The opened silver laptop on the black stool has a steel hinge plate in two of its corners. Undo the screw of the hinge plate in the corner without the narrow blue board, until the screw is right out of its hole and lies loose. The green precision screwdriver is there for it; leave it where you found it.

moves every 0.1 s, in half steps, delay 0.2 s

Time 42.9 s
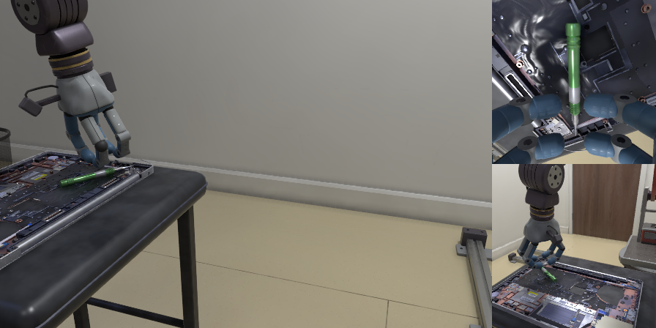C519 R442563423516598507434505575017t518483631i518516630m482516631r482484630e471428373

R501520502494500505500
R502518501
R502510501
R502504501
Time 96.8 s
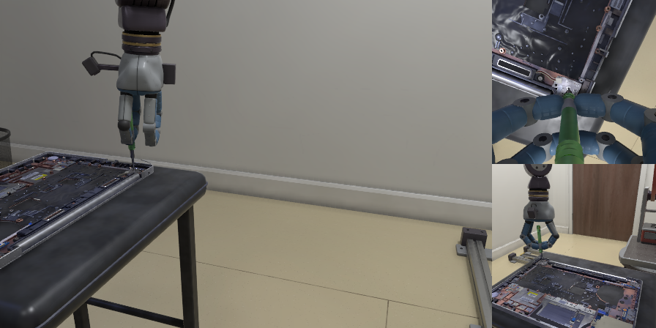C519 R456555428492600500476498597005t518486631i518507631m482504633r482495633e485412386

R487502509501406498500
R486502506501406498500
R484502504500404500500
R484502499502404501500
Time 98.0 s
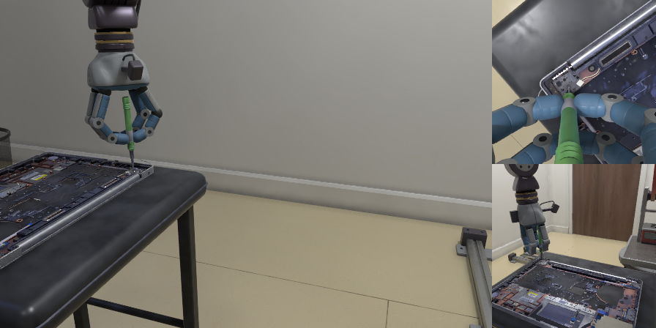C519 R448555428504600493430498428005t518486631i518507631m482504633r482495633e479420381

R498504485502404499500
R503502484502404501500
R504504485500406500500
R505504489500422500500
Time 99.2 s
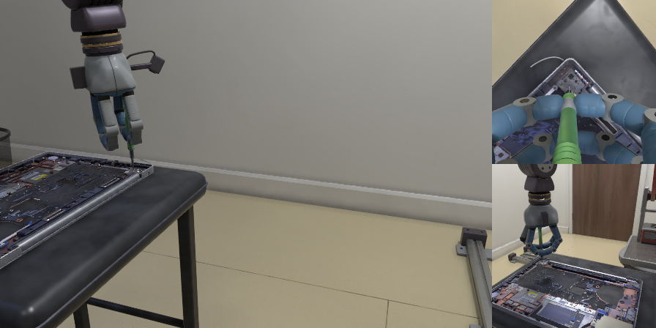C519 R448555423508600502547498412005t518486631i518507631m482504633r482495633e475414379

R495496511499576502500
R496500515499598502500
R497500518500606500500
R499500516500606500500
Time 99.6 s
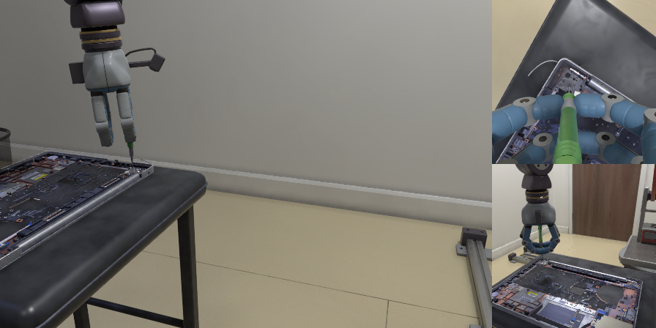C519 R448554424508600499506498400005t518486631i518507631m482504633r482495633e477416380

R504500516500606500500
R508500515498608499500
R509500513498608499500
R511500512500606500500
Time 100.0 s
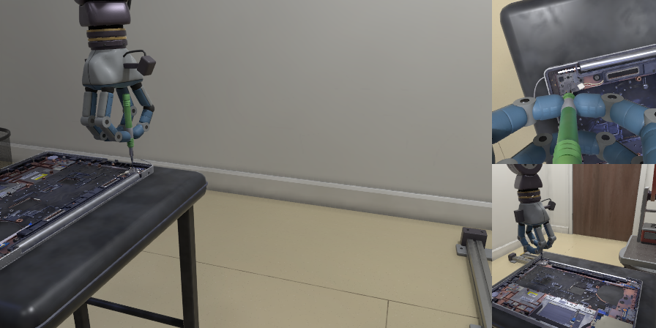C519 R448554427505600494432499426005t518486631i518507631m482504633r482495633e480419382

R514500508500606500500
R517498507499608502500
R518500503499608502500
R517500499500608500500
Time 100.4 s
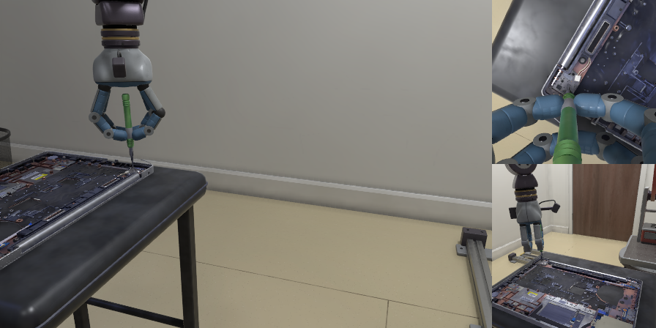C519 R451554430499600492400499498005t518486631i518507631m482504633r482495633e483417384

R516500496498608499500
R515500492498606499500
R514500487500606500500
R510498486500608500500
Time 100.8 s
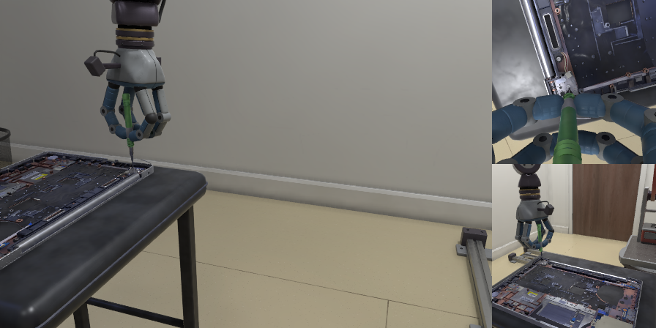C519 R454554429493600496430499571005t518486631i518507631m482504633r482495633e485413386

R508500486500606500500
R504500485500602500500
R500500485500598500500
R498500485498596499500
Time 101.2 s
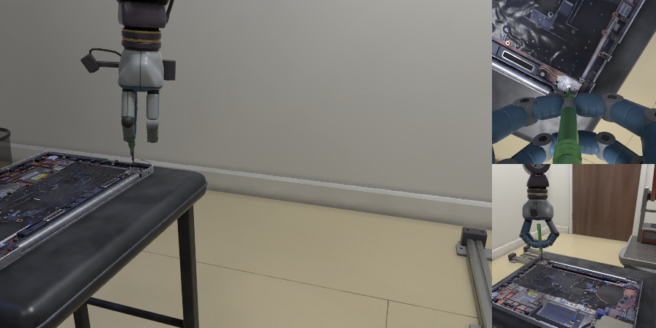C519 R456554426493600502502498600005t518486631i518507631m482504633r482495633e484408385

R498500487498594499500
R495500488500592500500
R491500489500592500500
R489500488500592500500
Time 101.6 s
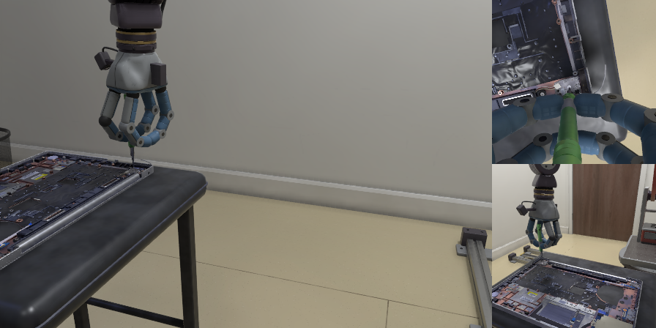C519 R456554424496600506567498575005t518486631i518507631m482504633r482495633e481407383

R488500490500594500500
R486500492500598500500
R485500496500600500500t500514491i499478483
R487500500500586500500
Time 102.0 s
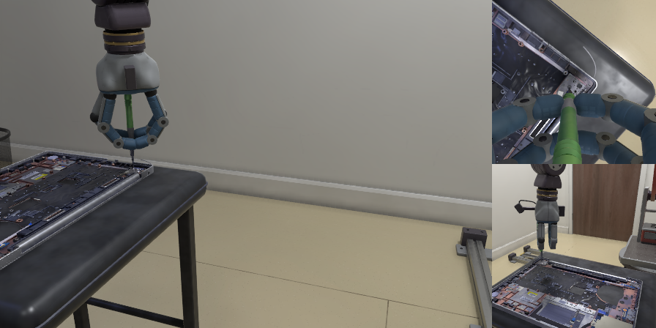C519 R453554421501600508599498514005t518486631i518507631m482504633r482495633e478407380

R492500500500566500500
R494500500500538500500
R496500501500514500500
R500500500
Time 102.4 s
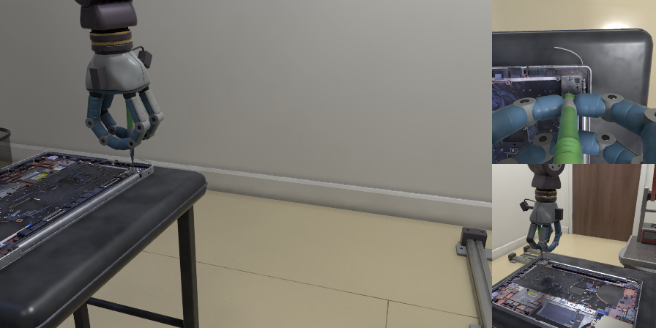C519 R451554421505600507591498458005t518486631i518507631m482504633r482495633e476409379

Rt501514491i499478483
Ri499478483
Ri499478483
R499500502501500498500i499478483
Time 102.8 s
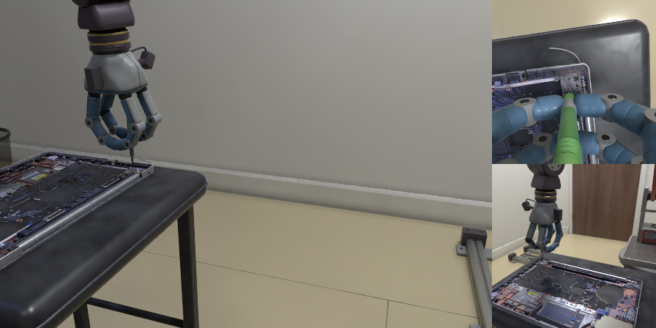C519 R451554421505600506590498456005t518486631i518507631m482504633r482495633e476409379

R502502501i499478483
hold
R500504500
R499508502
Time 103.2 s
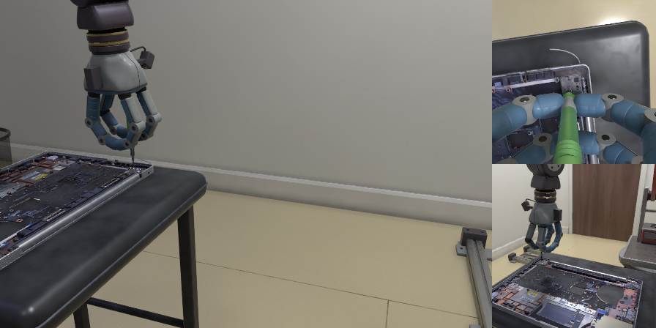C519 R451554421506600507590498456005t519486631i518507631m482504633r482495633e476410379

R502508501500484500500
R507504498500464500500i499479484
R511504497500440500500
R515504500500418500500
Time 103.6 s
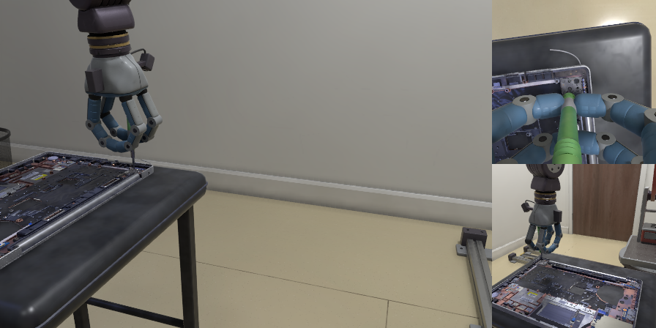C519 R451555422505600507593498463005t519486630i518507631m482504633r482495633e476410379

R515504504498406499500
R515504506498404499500
R515504506500406500500
R512504508500408500500
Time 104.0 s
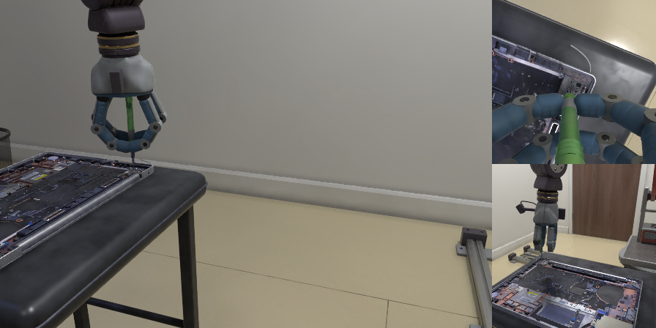C519 R454555422500600508597498523005t519486630i518507631m482504633r482495633e479408381

R509504511500408500500
R509504511500408500500
R507504512500408500500
R502504513500406500500
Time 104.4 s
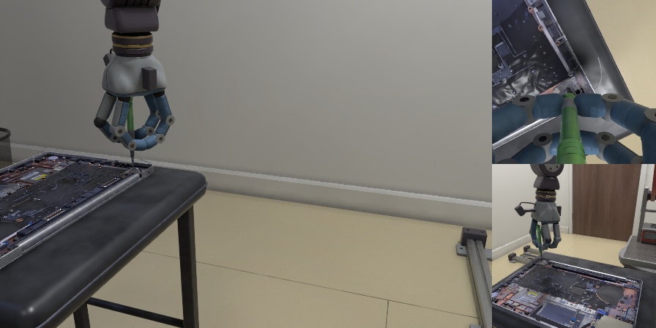C519 R456555424495600507561498579005t519486630i518507631m482504633r482495633e482408384

R500504515500404500500
R498504514500404500500
R494504513500404500500
R492504512500404500500
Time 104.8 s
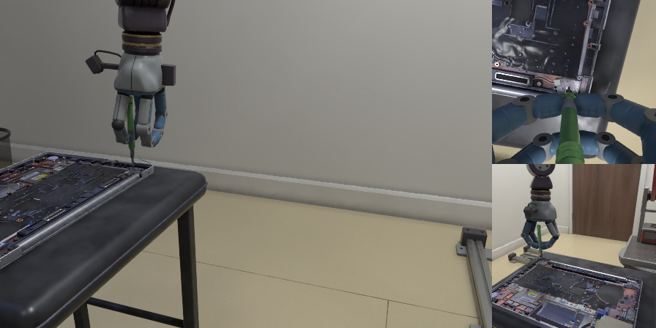C519 R456555427491600502495498600005t519486630i518507631m482504633r482495633e485411386

R491504510501404498500
R488502507501404498500
R486504504500404500500
R487504502500406500500
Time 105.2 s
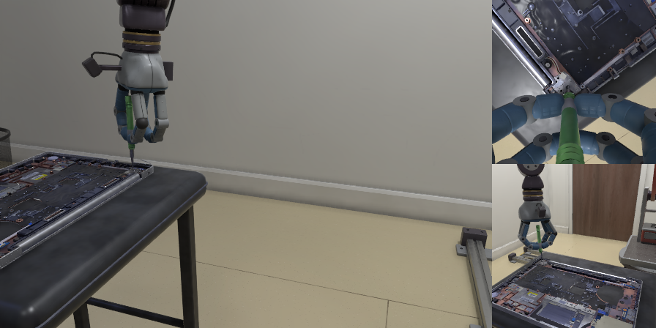C519 R454555429493600496431498572005t519486630i518507631m482504633r482495633e485415386

R485502500502406501500
R484502497502404501500
R487502496500404500500
R487502494500406500500
